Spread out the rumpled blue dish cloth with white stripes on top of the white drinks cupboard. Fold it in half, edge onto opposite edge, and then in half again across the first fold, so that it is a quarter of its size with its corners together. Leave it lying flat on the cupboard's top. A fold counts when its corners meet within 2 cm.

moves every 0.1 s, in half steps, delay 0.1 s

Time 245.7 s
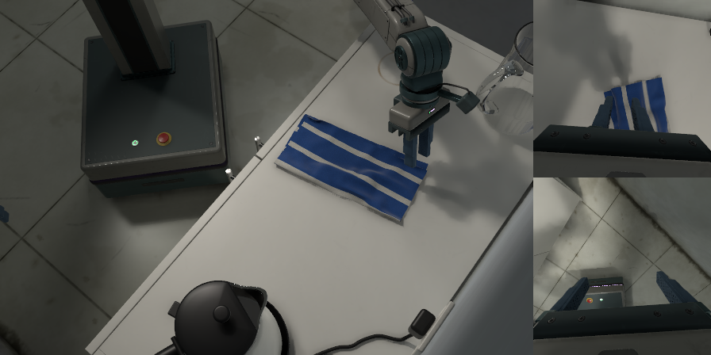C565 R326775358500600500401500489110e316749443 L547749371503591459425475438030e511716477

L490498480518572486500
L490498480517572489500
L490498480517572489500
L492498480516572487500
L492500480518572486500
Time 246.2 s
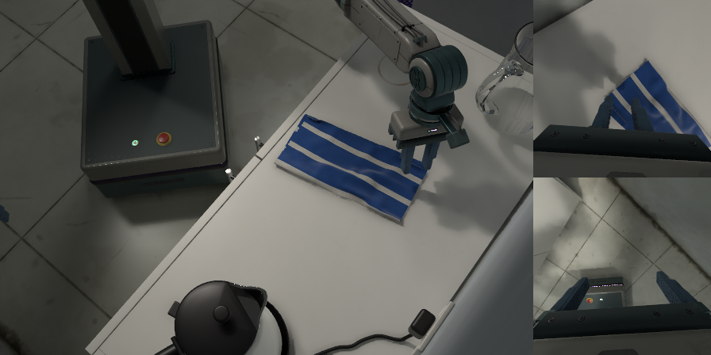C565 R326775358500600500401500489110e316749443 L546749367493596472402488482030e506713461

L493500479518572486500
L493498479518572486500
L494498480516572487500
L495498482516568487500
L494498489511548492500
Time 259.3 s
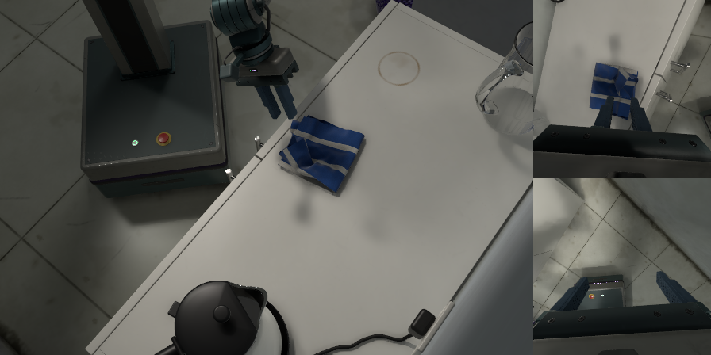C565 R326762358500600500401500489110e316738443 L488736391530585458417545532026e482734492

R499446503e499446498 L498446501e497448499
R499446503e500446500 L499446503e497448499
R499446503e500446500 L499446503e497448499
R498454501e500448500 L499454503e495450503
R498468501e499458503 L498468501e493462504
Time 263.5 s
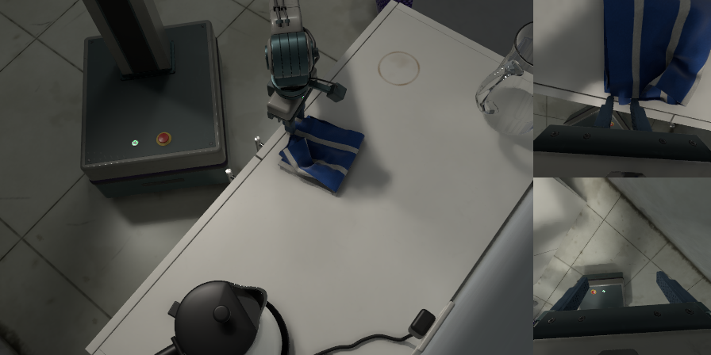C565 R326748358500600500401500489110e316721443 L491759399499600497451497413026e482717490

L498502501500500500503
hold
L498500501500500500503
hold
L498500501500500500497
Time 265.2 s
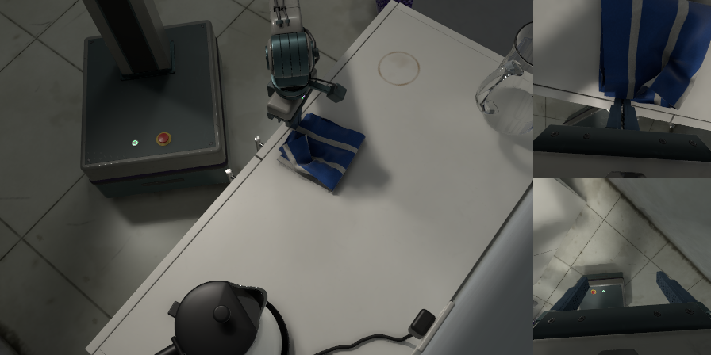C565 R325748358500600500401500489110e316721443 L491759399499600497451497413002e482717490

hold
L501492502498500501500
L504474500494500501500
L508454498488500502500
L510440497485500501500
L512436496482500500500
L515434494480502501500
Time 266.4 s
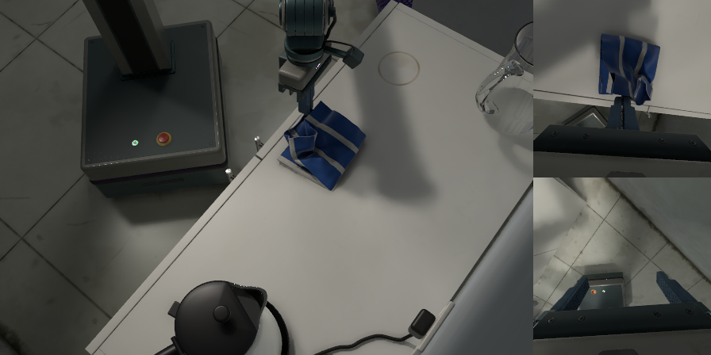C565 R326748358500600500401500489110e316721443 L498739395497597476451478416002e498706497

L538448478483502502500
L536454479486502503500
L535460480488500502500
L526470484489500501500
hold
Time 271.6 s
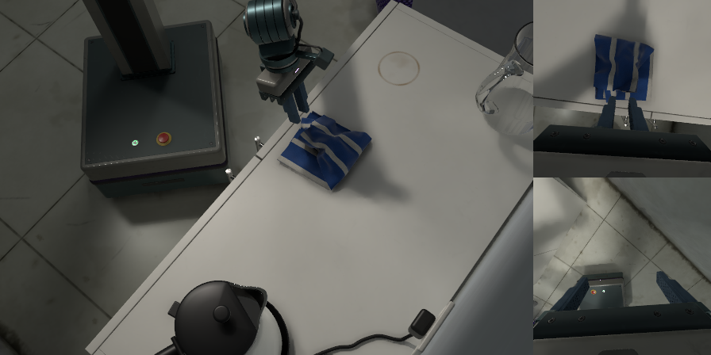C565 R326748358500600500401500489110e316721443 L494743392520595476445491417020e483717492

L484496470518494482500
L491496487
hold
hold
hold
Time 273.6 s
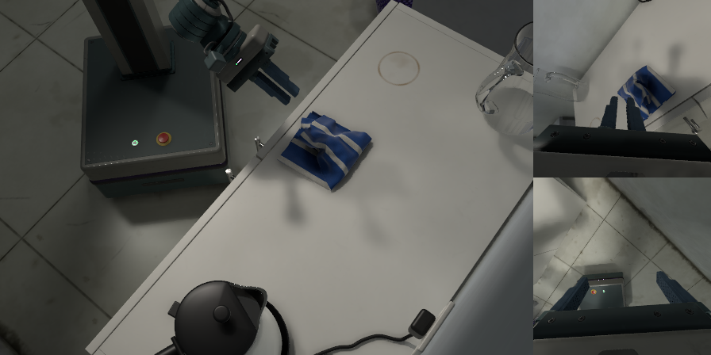C565 R325748358500600500401500489110e316721444 L492726394572554456433572479014e451730501

L500480509487532462500
hold
hold
L498498501499500498500
L498498501
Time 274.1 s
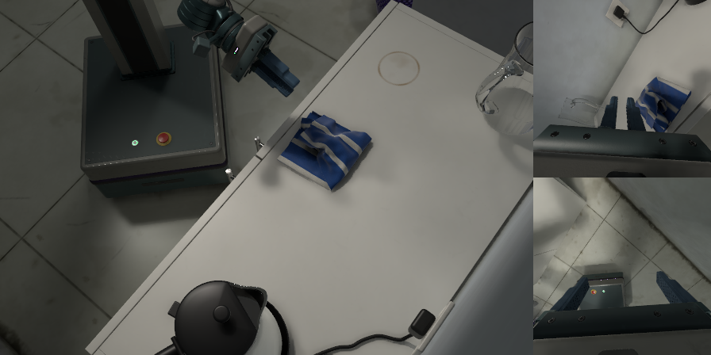C565 R326748358500600500401500489110e316721443 L492722395572531438450585485014e452729516

hold
hold
hold
hold
R498506501e499508498 L498506501e499508498
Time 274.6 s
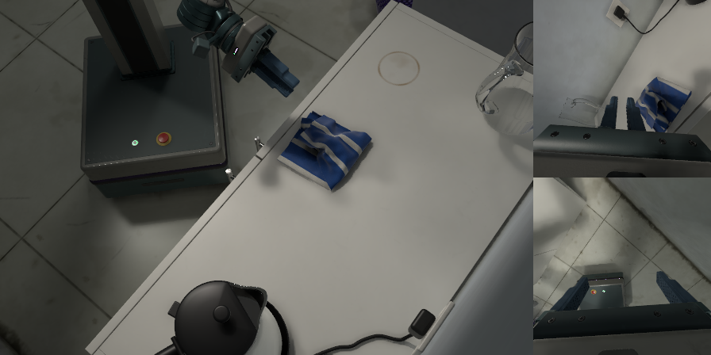C565 R326748358500600500401500489110e316721443 L492722395572531438450585485014e452729516

R498520501e499522498 L498520501e499522498
R498538501e499538498 L498538501e499540498
R499554503e500550500 L499552503e498550501
R501564502e499554503 L499562503e496554502
R501560502e501554502 L499560503e498554501
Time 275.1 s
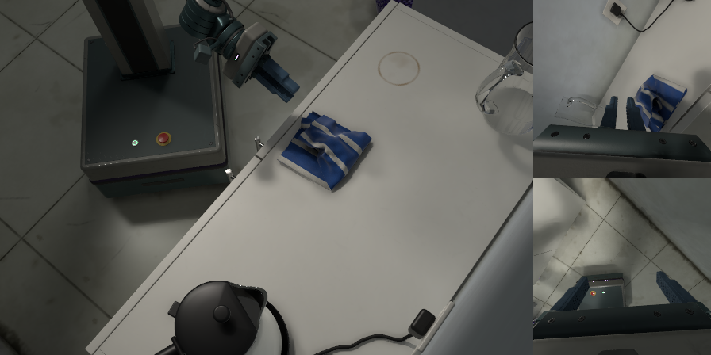C565 R325753358500600500401500489110e316726444 L492728395572531438450585485014e452734517

R499552503e500552500 L498554501e499554498
R498548501e499552498 L498550501e501554497
R498550501e499552498 L498550501e501554497
R498550501e499552498 L501548502e501554497
R499550503e499552498 L501548502e502552499
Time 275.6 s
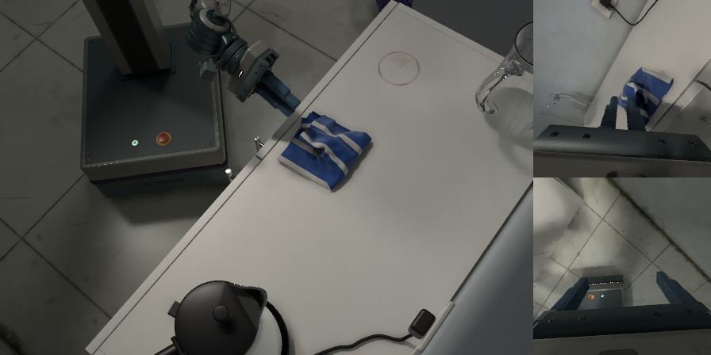C565 R325766358500600500401500489110e316738444 L492740395572531438450585485014e451746517

R499544503e501550497 L501544502e503552496
R501536502e500550496 L499536503e504552495
L498520501
hold
hold
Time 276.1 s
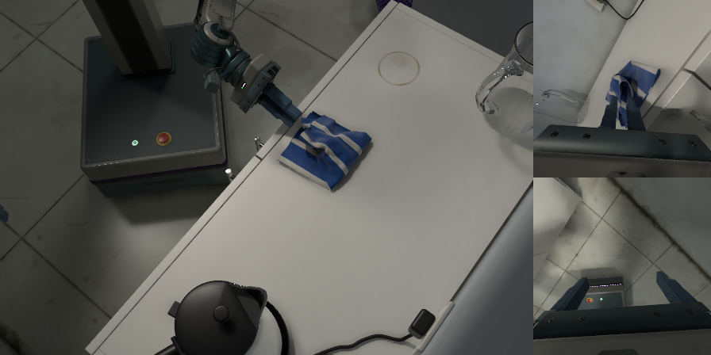C565 R326775358500600500401500489110e316748443 L492750395572531438450585485014e452756517

L499498503
R499500503
hold
R498500501
L502498499
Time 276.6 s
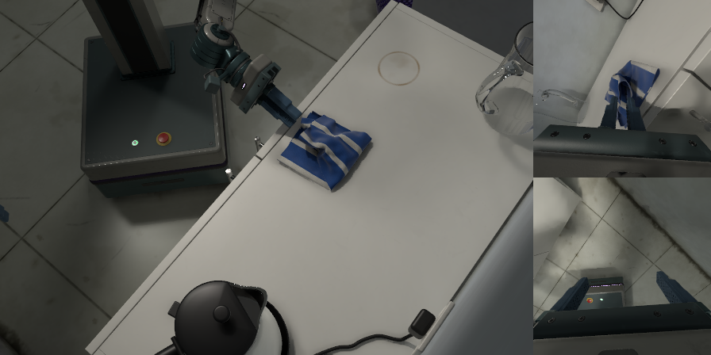C565 R326775358500600500401500489110e316749443 L492750395572531438450585485014e452757516

L511500494
L520502490
L525502487
L527502486
L525502487
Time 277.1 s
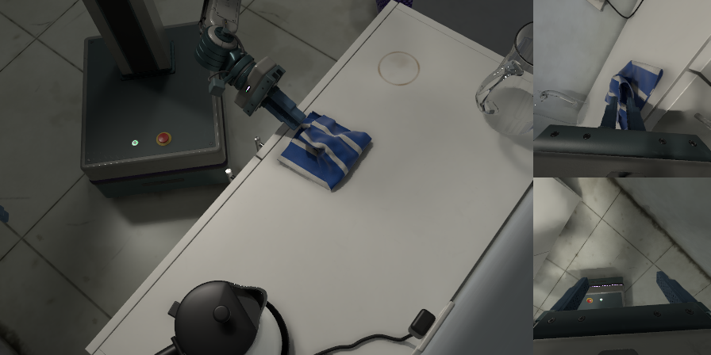C565 R325775358500600500401500489110e316749443 L495750393572531438450585485014e455756515

L525502487500502500500
L525502487
L521502489
hold
hold
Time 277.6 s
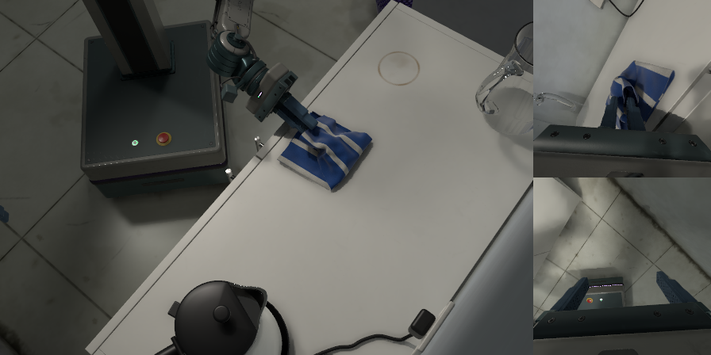C565 R326775358500600500401500489110e316749443 L500751390572531437450585485014e462754513

hold
L499496503
hold
L501498502500500500486
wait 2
L498496501
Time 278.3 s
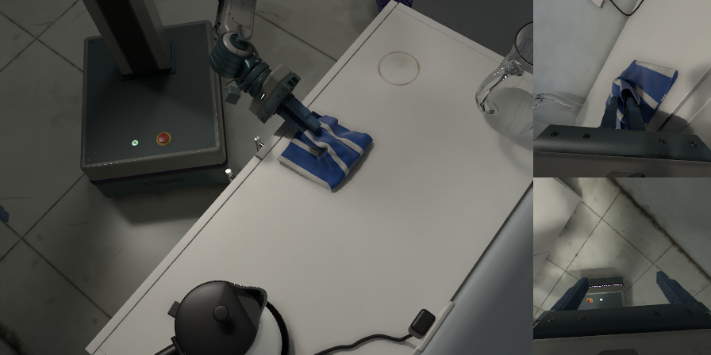C565 R326775358500600500401500489110e316749443 L501752390571531437450585485014e463754513

hold
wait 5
L499496503
L505482497507502505500
L511466492515506512500
L519448484523512518500
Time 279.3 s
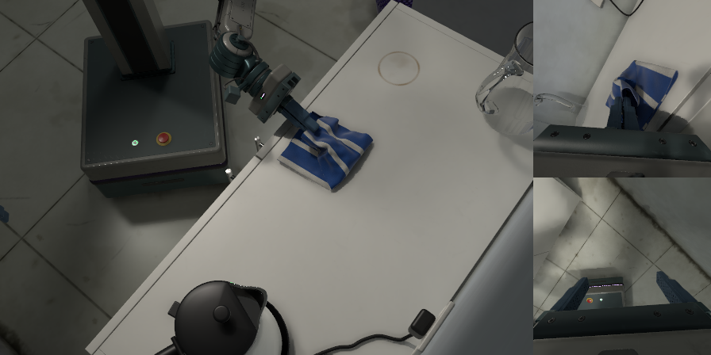C565 R325775358500600500401500489110e316749443 L502750390571533438449585487002e466753511

L522442482526514520500
L527442479530516523500
L530442475534514525500
L536444470534514527500
L541448467535514529500
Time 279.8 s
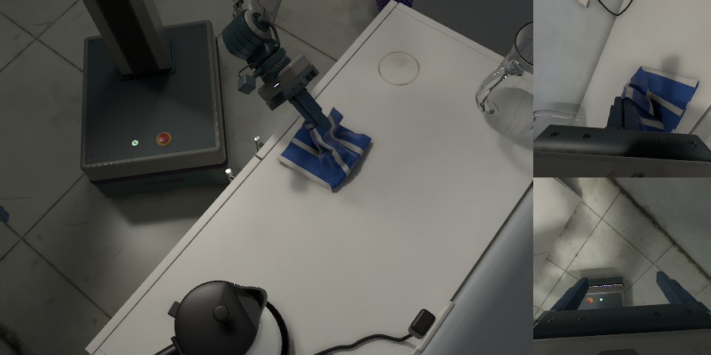C565 R326775358500600500401500489110e316749443 L507740386559553440437577507002e485744502

L549456463536514531500
L552464462538514534500
L554474461539512536500
L556484460539512536500
L554496461536512535500
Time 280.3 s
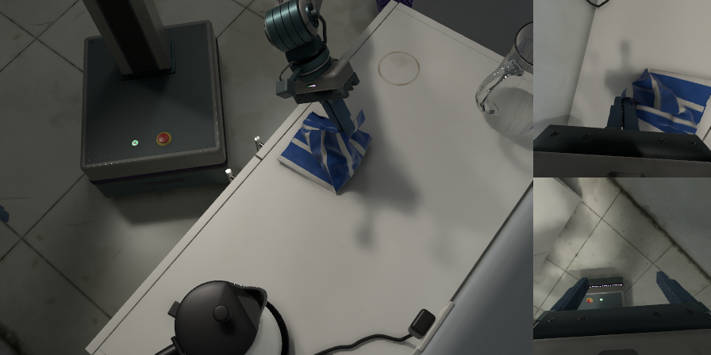C565 R326775358500600500401500489110e316749443 L517732377539580453424556532002e502728484

L554506461532510531500
L550518462527508526500
L547526464525506523500
L544534468522504520500
L542536469521504518500
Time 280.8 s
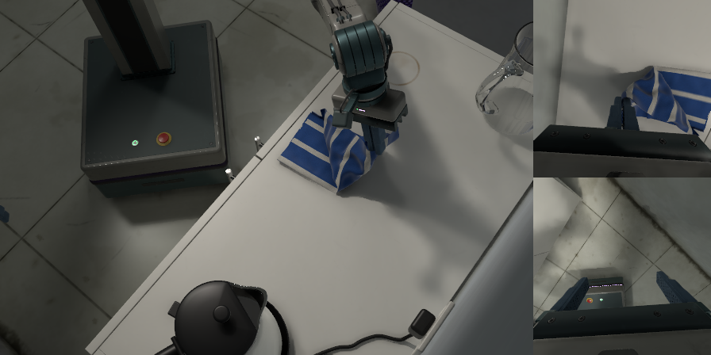C565 R326775358500600500401500489110e316749444 L529735369516595473417528548002e502720464

L536538474517502516500
L532536479514502513500
L527538483512500510500
L524540485509502509500
L522540486509502509500
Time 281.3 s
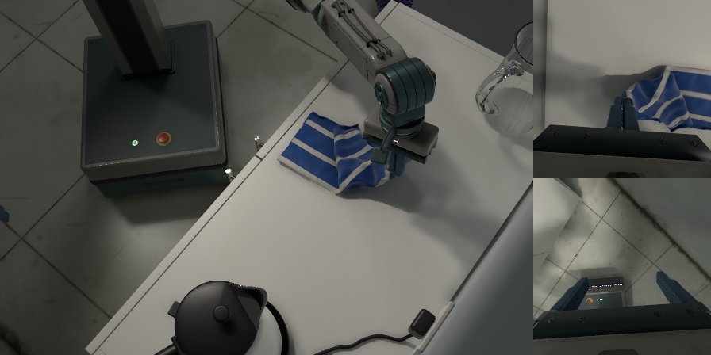C565 R326775358500600500401500489110e316749444 L537743363503599485415511552002e499714450

L522540486509502509500
L518536486508500507500
L515532490508500507500
L512528494506500508500
L511524494506502508500
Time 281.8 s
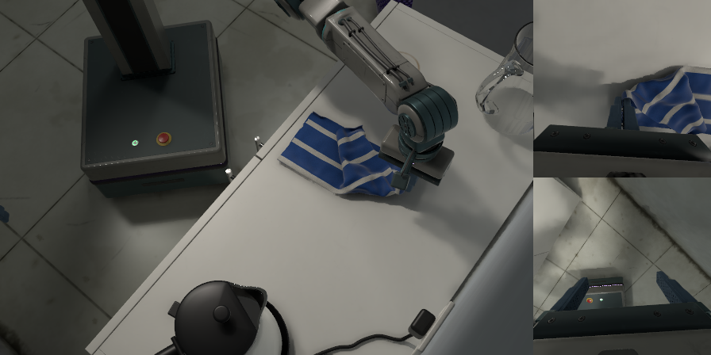C565 R326775358500600500401500489110e316749444 L542752360496600492415501553002e496707441

L505516497
hold
hold
hold
hold
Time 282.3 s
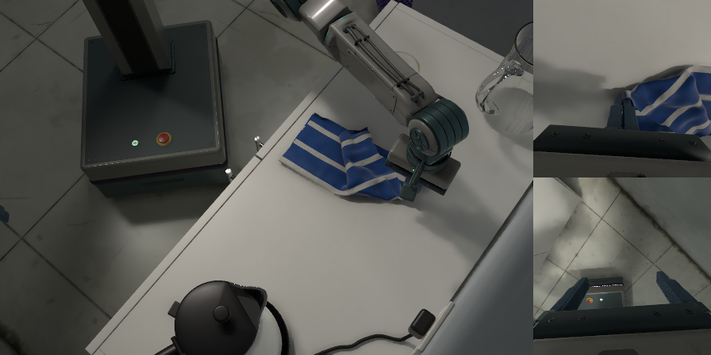C565 R326775358500600500401500489110e316749444 L544756359493600495416497554002e495701436

hold
hold
L496494505
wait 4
L496496502500500500522
hold
hold
hold
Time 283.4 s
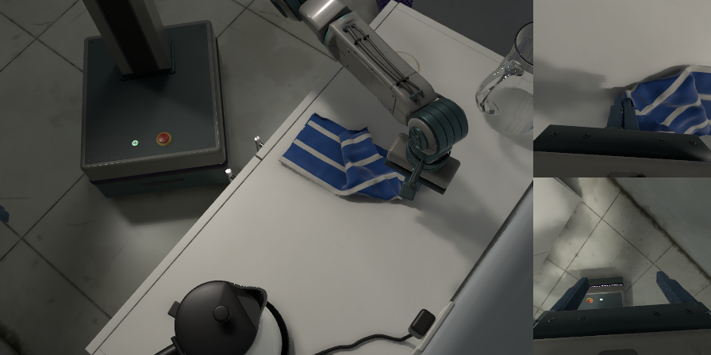C565 R326775358500600500401500489110e316749444 L543756359493600495416497554002e495702437

hold
hold
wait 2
L503490501497498495500
L513482495491496487500
L516466496486488482500
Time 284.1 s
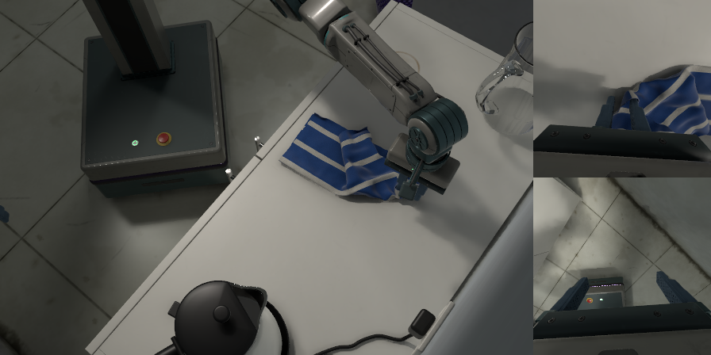C565 R326775358500600500401500489110e316749444 L543756359493600494416497554024e495702437

L509448504483474489500
L498436517484458495500
L488434529486444503500
L482448534489436506500
L480468540495428507500
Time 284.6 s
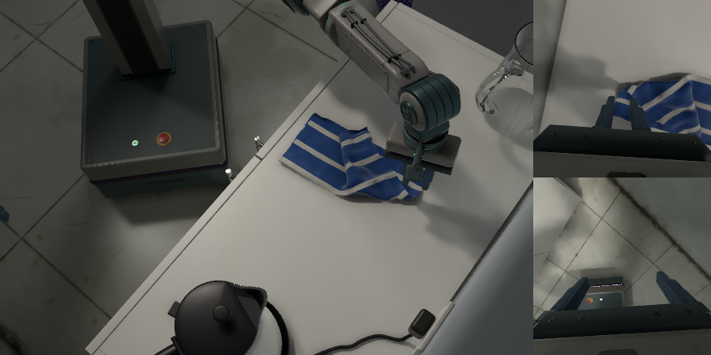C565 R326775358500600500401500489110e316749444 L545746360503599484407509534024e499709446

L478486541500424509500
L477494543505420509500
L476496544505420509500
L474498545505420509500
L474498545503420510500
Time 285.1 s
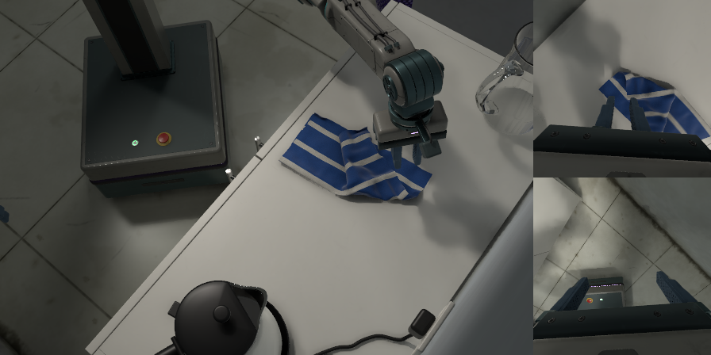C565 R326775358500600500401500489110e316749443 L540743369507599486403503474024e502715457

L476498544503420510500
L476498544505420509500
L474498545505420509500
L473498543505420509500
L474500545505418509500
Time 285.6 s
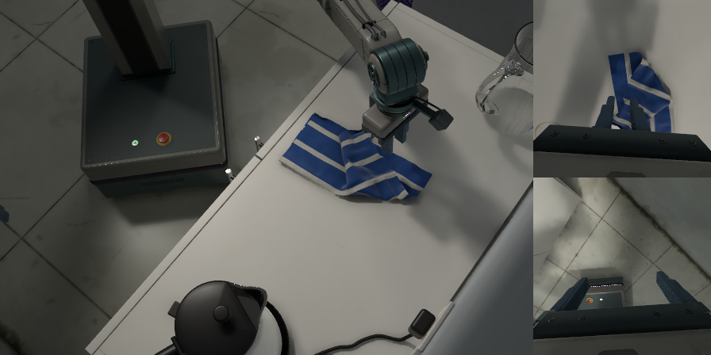C565 R326775358500600500401500489110e316749444 L535743378507600493434499425024e504718464

L473498543503418510500
L474498545503420510500
L473498543503422510500
L475500542505424509500
L477498534504436507500
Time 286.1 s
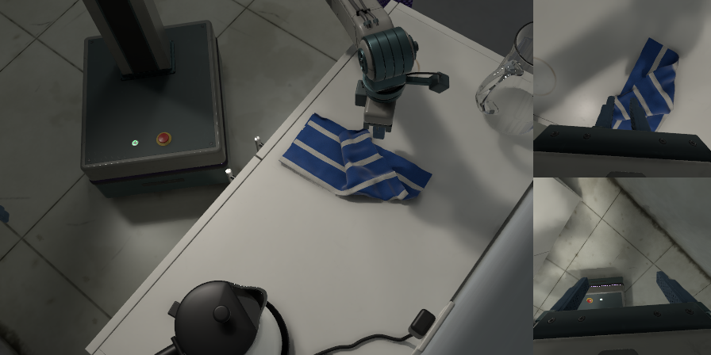C565 R326775358500600500401500489110e316749443 L531743386503600498481498402024e506719470

L486496521503460505500
L492496511
hold
hold
hold
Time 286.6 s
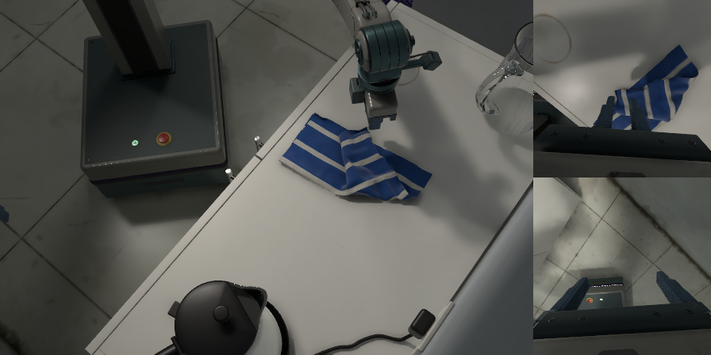C565 R326775358500600500401500489110e316749443 L528744391500600500510500401024e508718474

L491514505499482498494
L484534508499466498500
L477550512499452498500
L477552512500452500500
L482546509500464500500
L488538506500480500500
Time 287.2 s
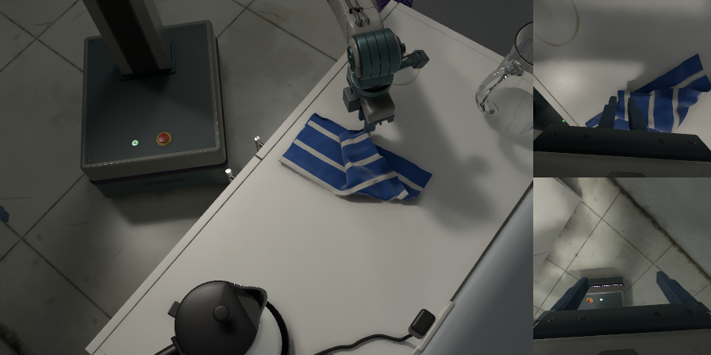C565 R326775358500600500401500489110e316749443 L525751392500600500533500405018e506722477

L495532503
L496528502
L499518503
hold
L498500501
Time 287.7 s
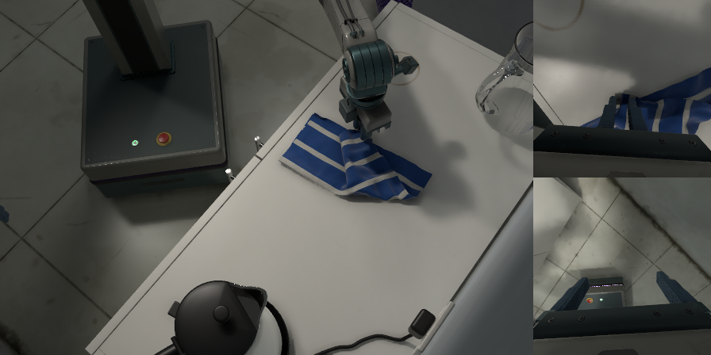C565 R326775358500600500401500489110e316749443 L524759393500600500541500409018e504725478

hold
hold
hold
L498498501500500500482
hold
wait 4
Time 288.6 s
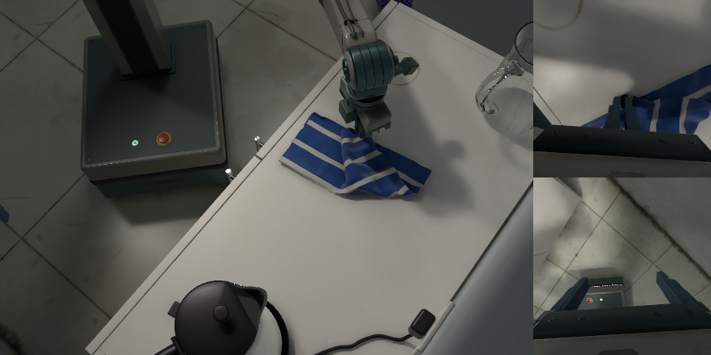C565 R326775358500600500401500489110e316749443 L524759392500600500541500409002e504725478

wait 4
L502488495495506496500
L510472484486520491500
L518452470476534485500
L524436460472544481500
L522430452469550480500
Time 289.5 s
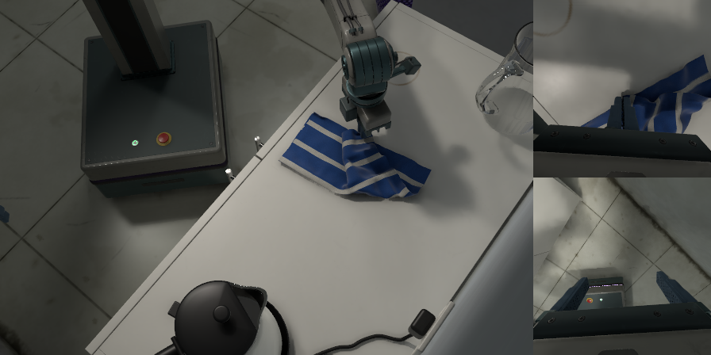C565 R326775358500600500401500489110e316749443 L526756390504600494532493406002e505724479

L519430445470554482500
L512436437474556484500
L506442429477558487500
L500448426480560488500
L496448423482562487500
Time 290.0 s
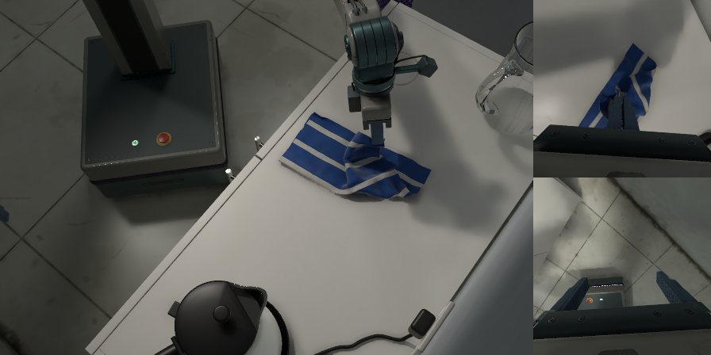C565 R326775358500600500401500489110e316749443 L530742378509595471492472404002e508719478

L489454422485562488500
L479462425489562488500
L467478427495558487500
L457494435501556484500
L451506440507552483500
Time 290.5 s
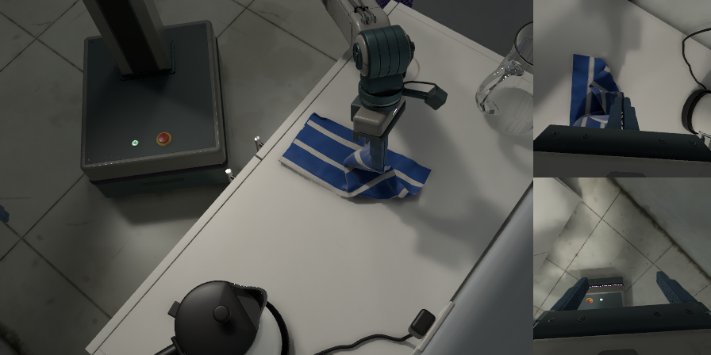C565 R326775358500600500401500489110e316749443 L527734361501592460449466421002e504718464

L447514446509548482500
L448520453510542484500
L451526462511534483500
L455530469511528483500
L455534474511524483500
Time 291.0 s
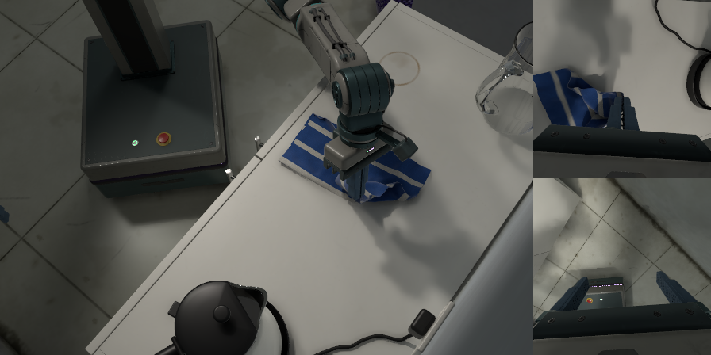C565 R326775358500600500401500489110e316749444 L516739349499594466421479443002e489720447

L458534477510522484500
L462532479510520486500
L472524485508516489500
hold
L493502499
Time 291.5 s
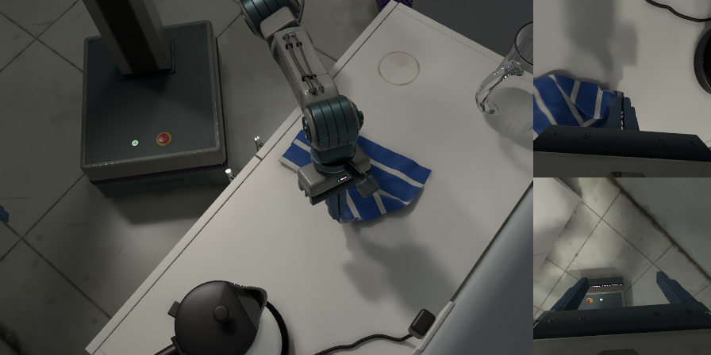C565 R326775358500600500401500489110e316749444 L509746344504596473412491454002e481722441

hold
hold
hold
hold
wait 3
L507482510497496504500
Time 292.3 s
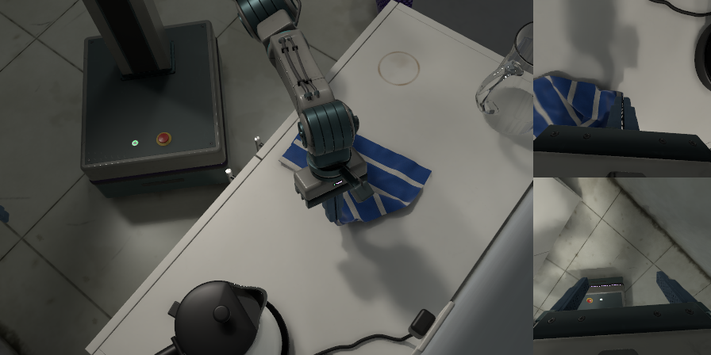C565 R326775358500600500401500489110e316749444 L508746344505596473411492455002e480722441

L518468518493490508500
L530452527490484512500
L536448531490482514500
L537446532489482517500
L539448532489482517500
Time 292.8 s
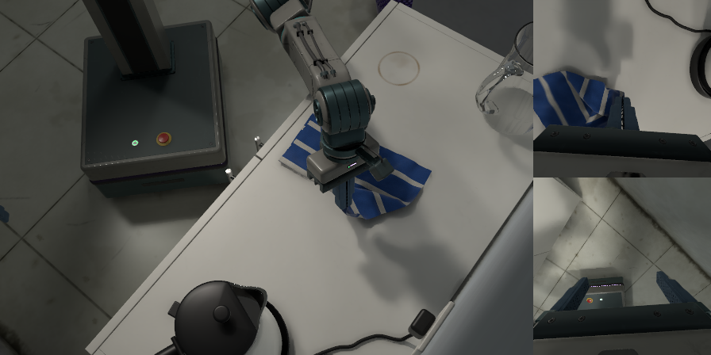C565 R326775358500600500401500489110e316749444 L513739348501595468416483448002e487721445

L540452533487482514500
L540456533486482512500
L541462535487482509500
L543464534486482507500
L539470532488484506500
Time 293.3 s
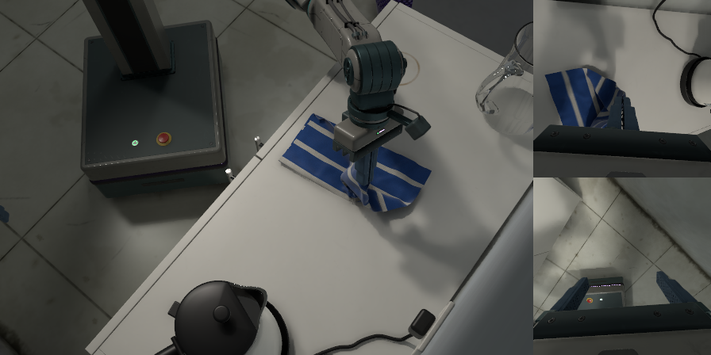C565 R326775358500600500401500489110e316749444 L522730355497591459426470440002e498718455

L533474528489486506500
L519482519
L507490510496496502500
hold
hold
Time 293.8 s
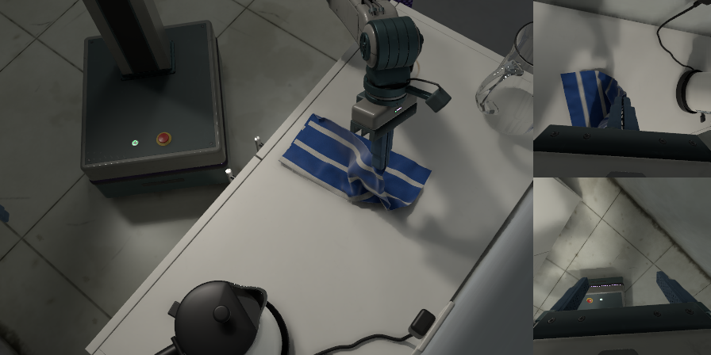C565 R326775358500600500401500489110e316749443 L528727359497589454432465436002e506715463

L498496501
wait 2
L498496501
hold
L498496501
hold
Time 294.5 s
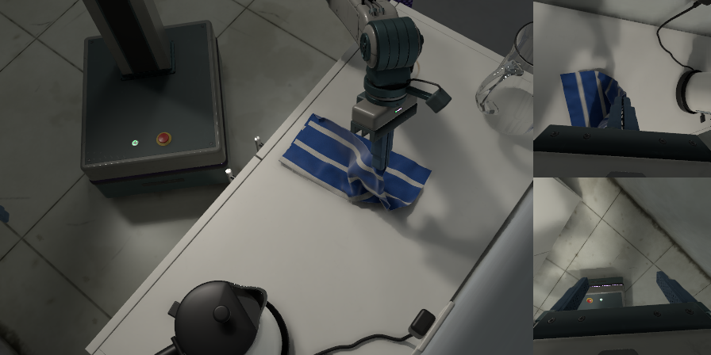C565 R326775358500600500401500489110e316749443 L528727359497589454432465436002e506715463

hold
L514504509498496501500
L530514514495492503500
L543522518493488504500
L549524520492488502500
L546524519494488501500
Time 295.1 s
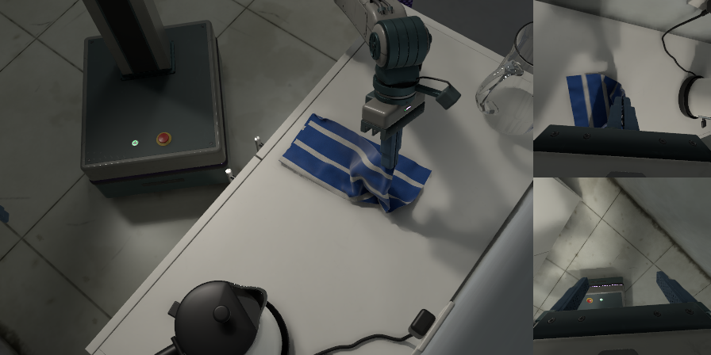C565 R326775358500600500401500489110e316749443 L533730360498588452435462434002e508715467

L542524521495488498500
L538526521495486498500
L537528524496486497500
L536528522496486497500
L531526520498488496500
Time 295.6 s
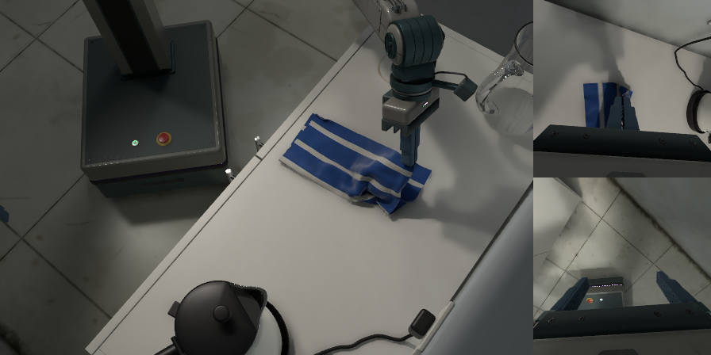C565 R326775358500600500401500489110e316749443 L542736364503586449441460430002e511714474

L519516515498492496500
hold
hold
L498496501
hold
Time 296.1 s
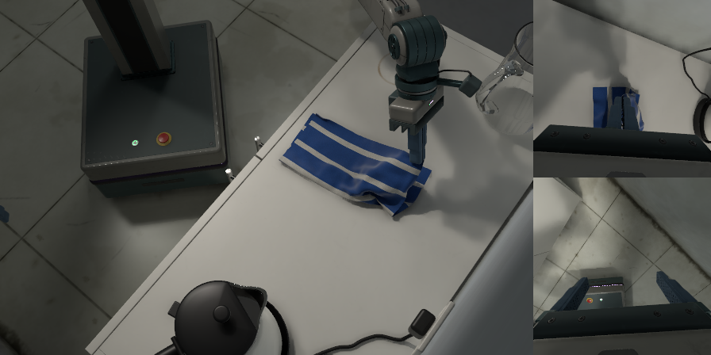C565 R326775358500600500401500489110e316749443 L545739366507585448444460427002e512714478

hold
hold
L504508507498498501500
L510520511497498499500
L515530515496496500500
L515532515496496500500
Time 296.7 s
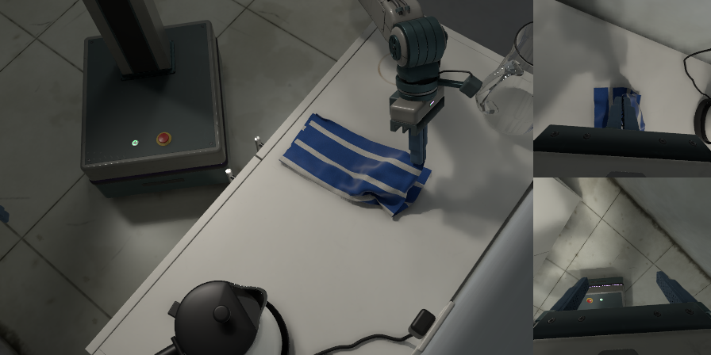C565 R326775358500600500401500489110e316749443 L546741367507585448444460427002e513714479

L515532515496494500500
L514532513496496500500
L510528511495496498500
L507528510
L506526508497496499500
